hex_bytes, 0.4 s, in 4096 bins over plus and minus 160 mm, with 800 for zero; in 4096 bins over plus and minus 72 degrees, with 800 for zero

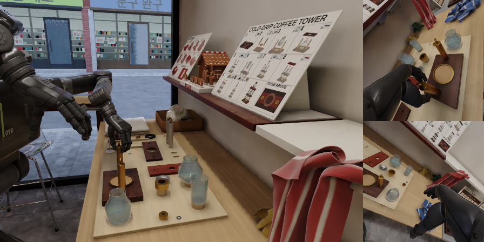R -277 186 532, 0 100 0, 99 0 16, 96, tips 15 -12 123, 21 106 124, 4 106 125, -13 107 122, -28 104 102. L -245 378 914, 0 100 0, -88 0 48, 31, tips 15 -24 124, 24 -69 125, 7 -70 126, -10 -41 65, -21 -39 59. Base. Camera 1281, 1 27 96, 100 -2 0

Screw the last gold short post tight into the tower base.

7FB8058038008008000008008008008008008008008008008008008008008008007FA7F98068038062DBC797FE7C180080984980080084C80080180B80C800800800800800800
